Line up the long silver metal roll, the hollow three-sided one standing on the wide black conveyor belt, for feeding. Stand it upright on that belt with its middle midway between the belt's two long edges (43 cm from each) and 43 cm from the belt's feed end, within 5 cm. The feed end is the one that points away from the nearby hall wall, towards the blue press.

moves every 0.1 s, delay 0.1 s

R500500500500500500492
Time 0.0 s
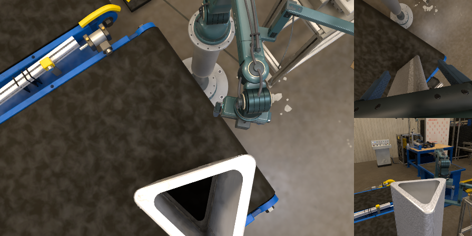C582 R544737286500600500598500482110

R500495498498500500500
R500486496495499500484
R501475492490499499500
R500465489486499499479
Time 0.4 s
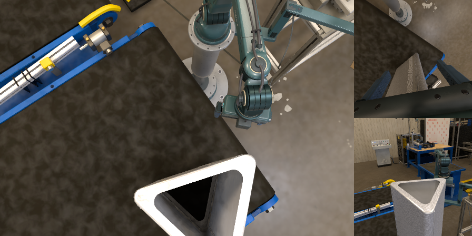C582 R544733284500600495599499483096

R499457487483499499500
R499453486482499499492
R498451486482499499500
R497450485481499500492
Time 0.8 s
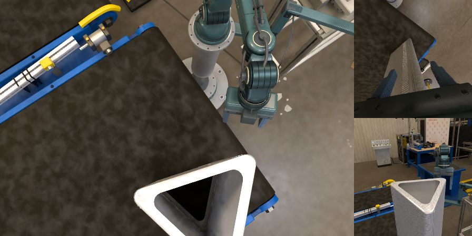C582 R543715279502596472599493486078

R497450484481499500500
R497452482481499501500
R496453480481499502500
R497455478482499502500
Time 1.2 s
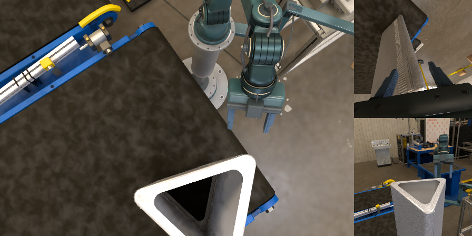C582 R542694272503585447599490489070

R497458475482499503500
R498461470481500504500
R499470463482502505500
R499482455485503507500
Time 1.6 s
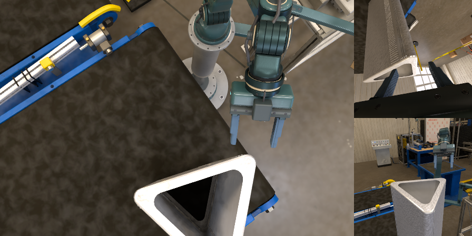C582 R541677261500568427599492492070

R499498454489506507500
R499514459494508505500
R499521469498508503500
R498520480500506501500
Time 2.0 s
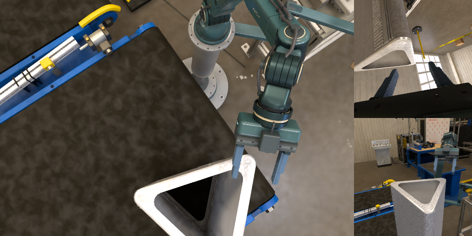C582 R541678243488558419599499484070

R499512489500504501500
R500506496
hold
hold
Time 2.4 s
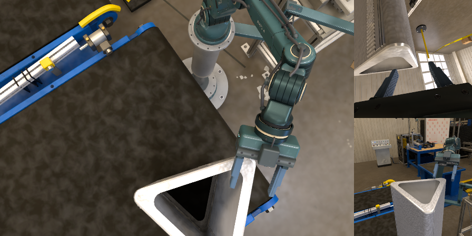C582 R540682239483557420598500479070

R499501498
R496508491
R492515483
R492519479
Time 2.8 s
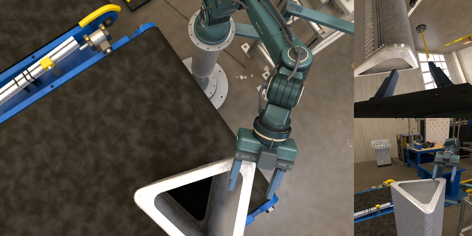C582 R539685237483558420598500479070

R493518479
R495518481
R495515484
R497512487
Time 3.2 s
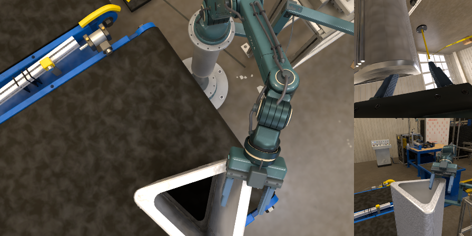C582 R537692228483558420598500479070

R498510489500500500460
R498507493500500500460
R499503497500500500460
hold
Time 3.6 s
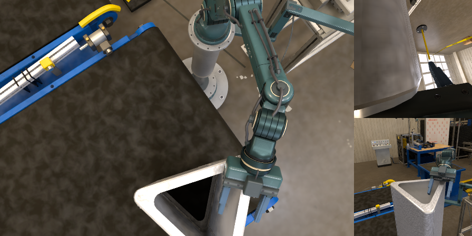C582 R536696224483558420598500479070

hold
R500500500500500500460
R500500500500500500466
hold
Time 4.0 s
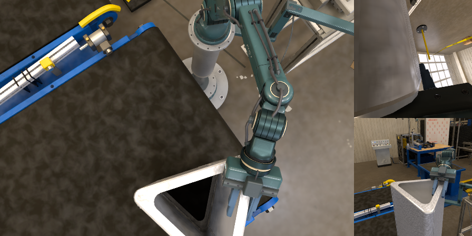C582 R536696224483558420598500479030

R500499500
R500498500
R499495500
R498491501
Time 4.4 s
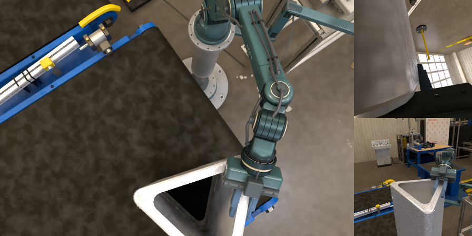C582 R536696224483558420598500480022

R499485502500500500500
R500480504
R501479504
R501480505
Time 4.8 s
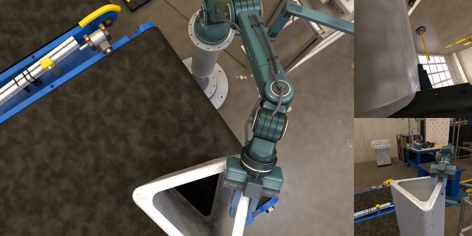C582 R536692225485560421598497479022

R501479506
R500483507
R500489506
R500494503
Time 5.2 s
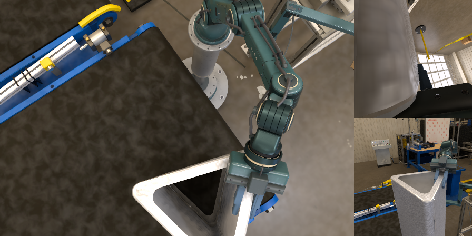C582 R536686227485559421598498480022

hold
hold
R499498502499500504500
hold
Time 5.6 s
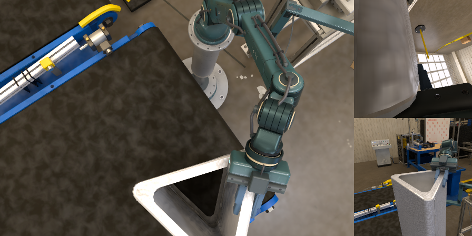C582 R537685227485558420598498480022

R499498502500500504500
R499498501500500504500
R500498501
hold
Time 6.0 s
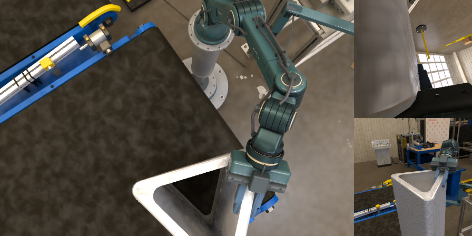C582 R537685227483559421598500479022

hold
hold
hold
R497499502
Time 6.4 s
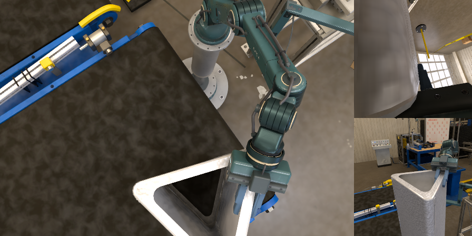C582 R537685227483558420598500479022

R497499502
hold
R499499502
hold
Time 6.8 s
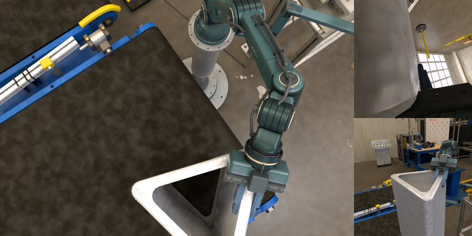C582 R536685227484558420598500479022

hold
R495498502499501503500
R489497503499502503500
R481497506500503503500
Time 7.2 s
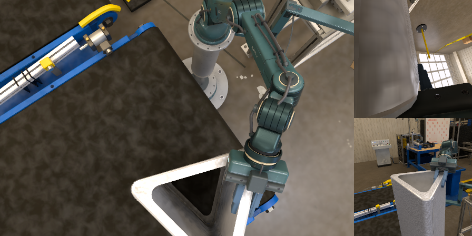C582 R535685227483558420598499478022

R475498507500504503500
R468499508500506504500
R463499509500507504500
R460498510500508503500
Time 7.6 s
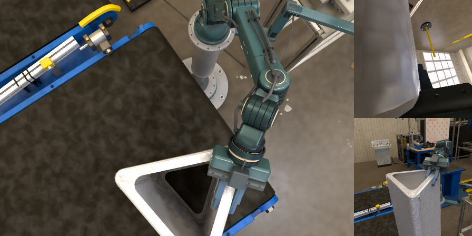C582 R524684229477557421596500472023

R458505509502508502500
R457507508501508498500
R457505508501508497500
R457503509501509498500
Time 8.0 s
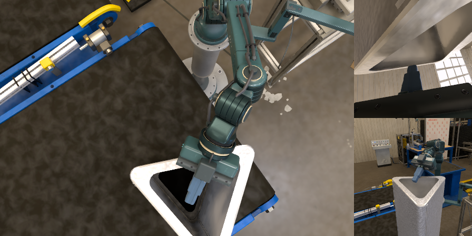C582 R506685233468558425592500461000

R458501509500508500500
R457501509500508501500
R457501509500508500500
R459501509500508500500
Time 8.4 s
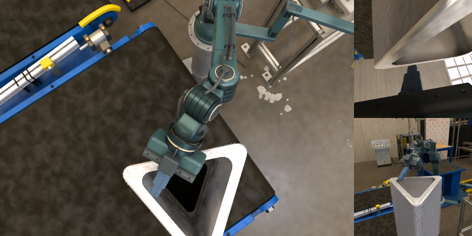C582 R488685237460558429587500450000

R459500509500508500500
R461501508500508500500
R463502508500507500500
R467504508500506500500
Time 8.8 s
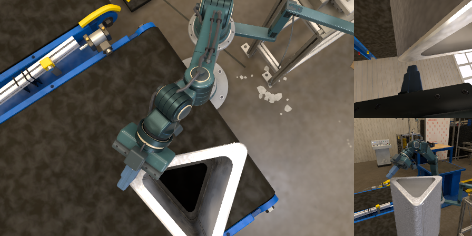C582 R471685240452558434581499441000

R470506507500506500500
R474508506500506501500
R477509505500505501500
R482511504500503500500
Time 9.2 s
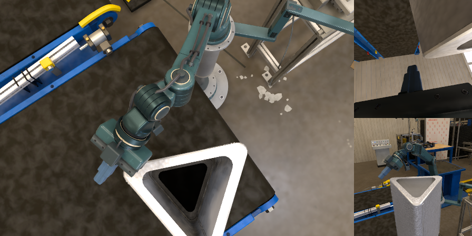C582 R459688243447558438576500434000

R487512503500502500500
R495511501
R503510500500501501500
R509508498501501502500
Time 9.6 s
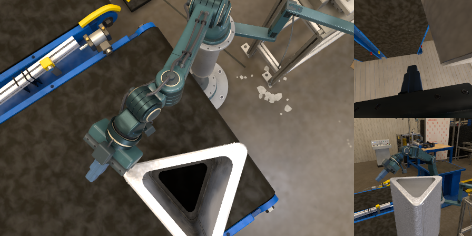C582 R455693244445558440574500433000

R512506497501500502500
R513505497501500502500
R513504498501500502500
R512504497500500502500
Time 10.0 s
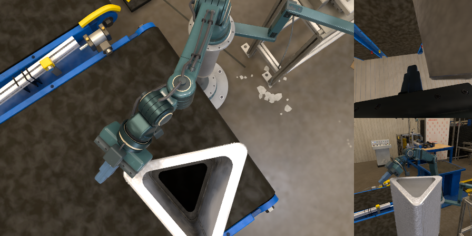C582 R460695243443557441573503432000

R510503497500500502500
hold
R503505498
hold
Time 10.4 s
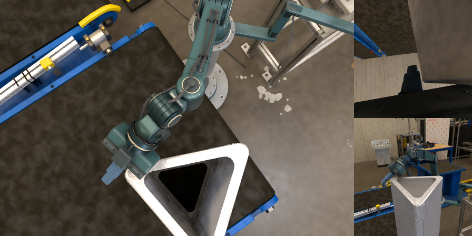C582 R463695243442556441573503432000

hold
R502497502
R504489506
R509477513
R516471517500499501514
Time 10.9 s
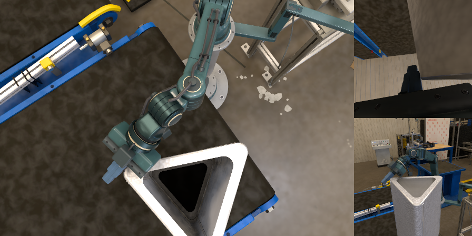C582 R463694244442556441573504432000

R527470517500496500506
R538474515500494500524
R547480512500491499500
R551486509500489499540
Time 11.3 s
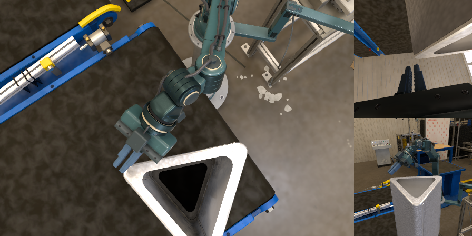C582 R474682251445556438577504436002

R553492505500488499537
R555497501500488498533
R555500498500488498500
R556502496500488498500
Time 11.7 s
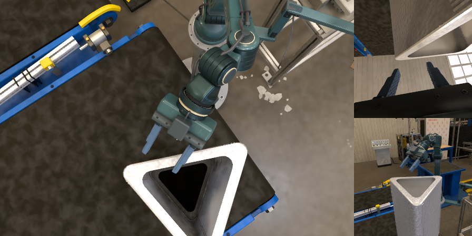C582 R496678253457557430586503449069

R555505492500488498500
R553507490500489498500
R547508487500492499500
R541508485500494499504
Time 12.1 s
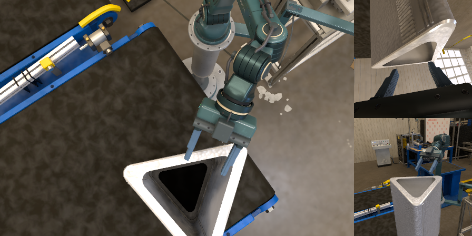C582 R519680251470557424593501464069

R529507485
R518505488
R509503492
R503501497500499500497
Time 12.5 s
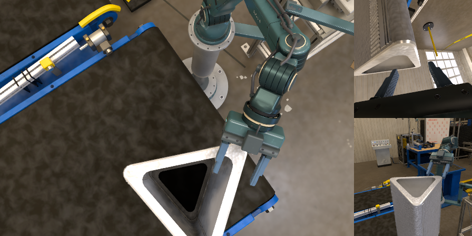C582 R532683245474558422595500469073

hold
R499499501500500500500
hold
R500500500
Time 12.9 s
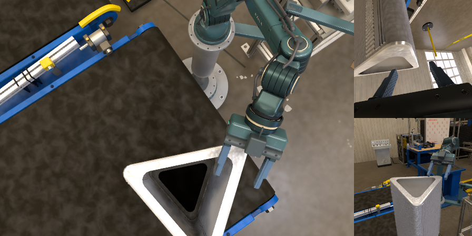C582 R533683244475558422595500469070

hold
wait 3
R501499499
R502498499
hold
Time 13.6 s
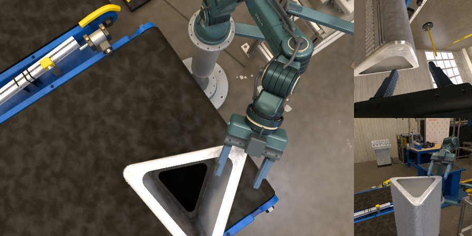C582 R533683244475558422595500469070

hold
hold
R496508493
R492516486
R490520482
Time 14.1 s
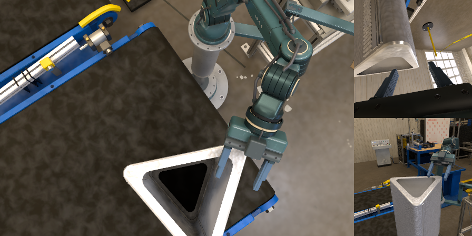C582 R532685242475558422595500469070

R492519481
R494517483
R494515485
R496512489
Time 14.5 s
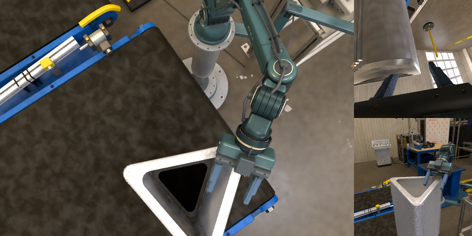C582 R529692235475558422595500469070

R497510490500500500460
R498506494500500500460
R499503497500500500460
hold
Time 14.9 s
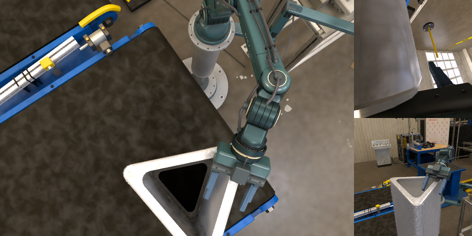C582 R528696231475558422595500469070

R500500500500500500460
R500500500500500500460
R500500500500500500473
hold
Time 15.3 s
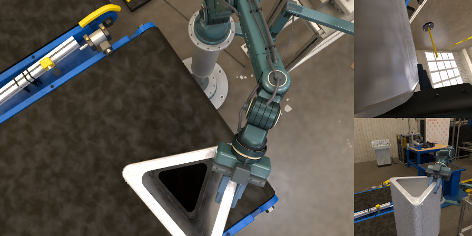C582 R528696231475558422595500469022

R498500500
R498498500
R498496500
R499491501
R499486502
R500480502
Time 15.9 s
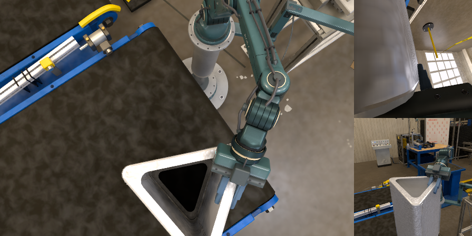C582 R528695231475558422595499469022

R499479500
R500478501
R500481502
R500484502
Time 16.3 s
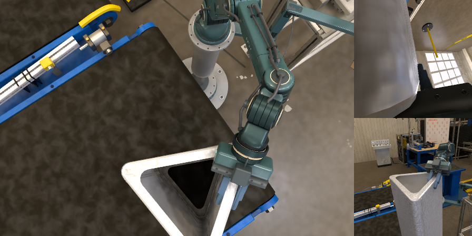C582 R528689231476559423595497469022

R500489501
hold
hold
hold
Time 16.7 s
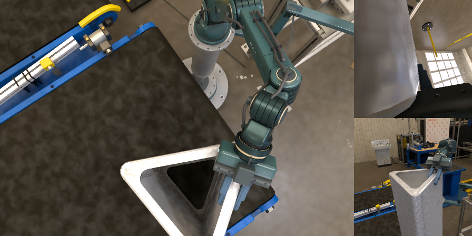C582 R528685231476559423595498469022

R498498502500500504500
hold
R499498501500500505500
hold
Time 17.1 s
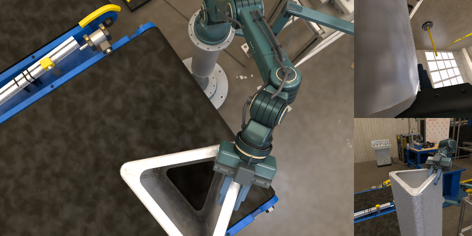C582 R528685231476558423595499469022

R500498501
hold
hold
R494499504
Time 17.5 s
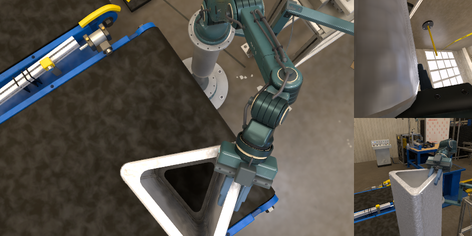C582 R528685231475557422595499469022

R489498504500501504500
R482497505500503504500
R477498506500503504500
R470498508500504503500
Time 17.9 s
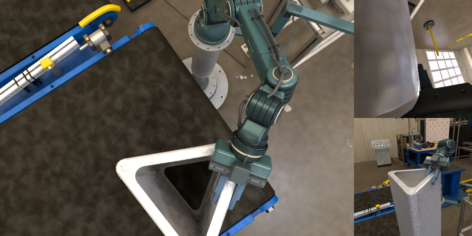C582 R525685232473558423594500467023

R464498509500505503500
R460499510501506503500
R457498510501506503500
R458498510500506503500
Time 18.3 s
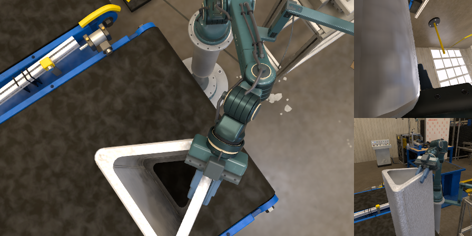C582 R511685234468558425592500461023

R458498510500506503500
R458497510500506503500
R458497511501506503500
R458499510501506503500
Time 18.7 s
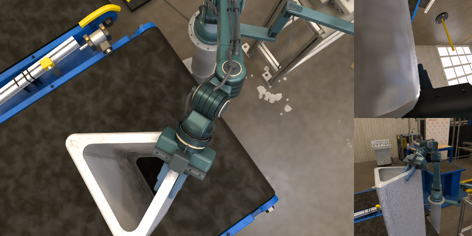C582 R493685238462557427589500454023

R459498509500506503500
R460497509499506502500
R462498510500506502500
R465500510501505503500
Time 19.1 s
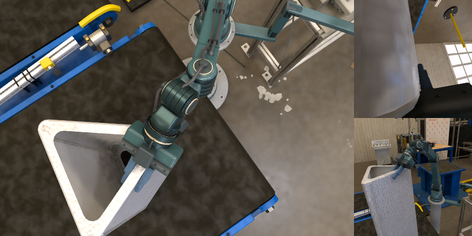C582 R476685241456557431584500446023

R468503509501504503500
R472505507501504503500
R477507506
R482509505501503502500
